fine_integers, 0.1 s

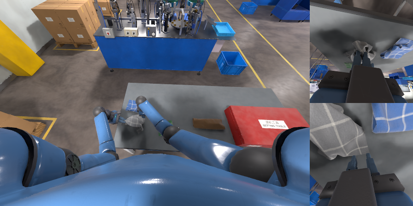R 493 96 852, 0 0 -100, 100 -6 0, 31. L 427 259 875, 6 -50 -86, 100 -3 9, 9. Base. Head 0 58. Camera 99 0 1682, 53 0 -85, 0 -100 0
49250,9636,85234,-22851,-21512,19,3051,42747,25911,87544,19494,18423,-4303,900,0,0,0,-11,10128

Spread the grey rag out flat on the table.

49200,9788,85033,-22646,-21727,51,3051,42745,25909,87546,19495,18419,-4303,708,12,23,0,-1,10127
